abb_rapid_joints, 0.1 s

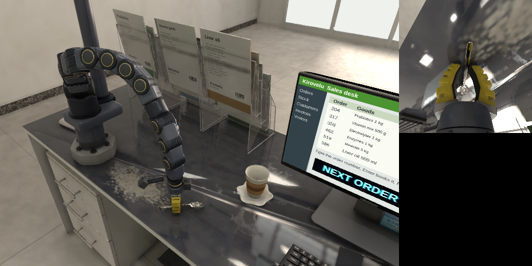R joints 31 21 -30 18 39 13 -50, 443 2 17, 0 0 -100, -67 74 0, 17. Camera 907 -433 707, -54 63 -56, 76 65 0
MoveAbsJ [31.2,20.6,-29.5,18.1,39.1,13.4,-49.6], vmax, fine, tool0;
g_MoveTo 16.5;

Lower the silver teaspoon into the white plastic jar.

MoveAbsJ [31.3,20.8,-29.5,18.1,38.8,13.2,-49.4], vmax, fine, tool0;
g_MoveTo 14.7;
